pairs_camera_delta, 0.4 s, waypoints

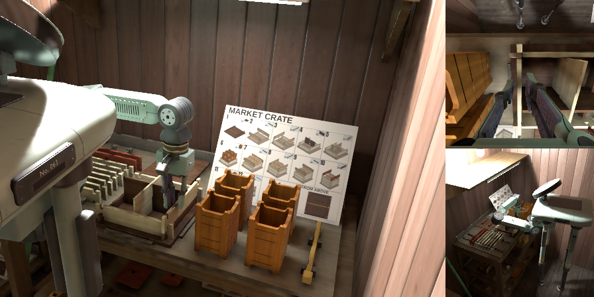R -127 138 1022, -6 91 41, -94 -19 29, 22. Base. Camera 663, 6 -91 -41

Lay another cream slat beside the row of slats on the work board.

position x=-1 y=+15 z=+7 rotation rx=+0.0 ry=+0.1 rz=+0.0 | base forward=+0 left=+0 turn_left=+0.0
